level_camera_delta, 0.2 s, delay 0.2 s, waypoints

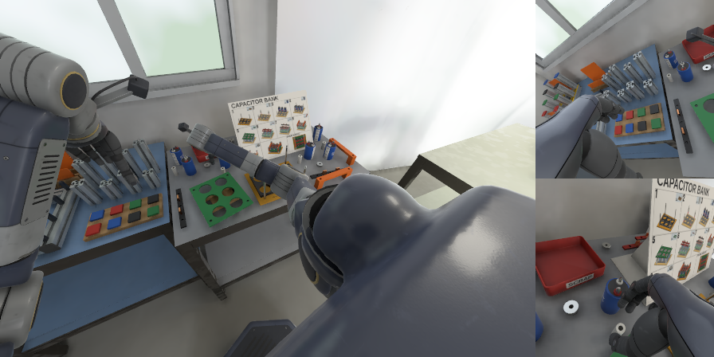R -221 490 613, -28 95 15, 46 0 89, 36, tips 15 21 124, 24 72 125, 7 73 125, -10 40 66, -21 39 60. L -329 267 303, 0 100 0, 74 0 -67, 96, tips 15 12 123, 21 -106 124, 4 -106 125, -13 -107 122, -28 -104 102. Base. Head -48 45. Camera 594, 0 71 71, 100 0 0

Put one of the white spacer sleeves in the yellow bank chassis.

R515527503499529500499t500500500m500499500r500500500l500500500 L500500500500500500500
